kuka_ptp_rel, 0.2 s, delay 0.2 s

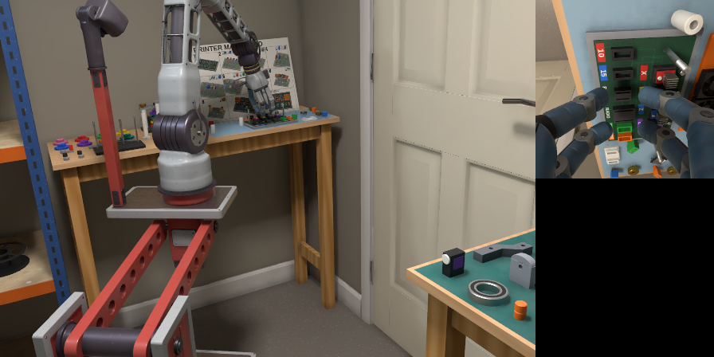R joints 17 8 121 -10 36 -44, 773 -167 913, 23 -18 -96, 82 57 9, 25, tips 19 -21 147, 18 21 147, -18 20 147, -18 -20 146. Torso joints 262. Base. Camera -1076 -506 1272, 93 17 -32, 16 -98 -6

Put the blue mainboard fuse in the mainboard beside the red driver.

PTP_REL {A1 1.97, A2 -3.41, A3 -3.21, A4 1.53, A5 6.37, A6 -3.54}
GRIP(46.9)
SET_thumb({thumb_x 0.0, thumb_y -7.1, thumb_z 0.0})
SET_index({index_x 0.0, index_y 6.8, index_z 0.0})
SET_middle({middle_x 0.0, middle_y 7.0, middle_z 0.0})
SET_ring({ring_x 0.0, ring_y -7.0, ring_z 0.0})
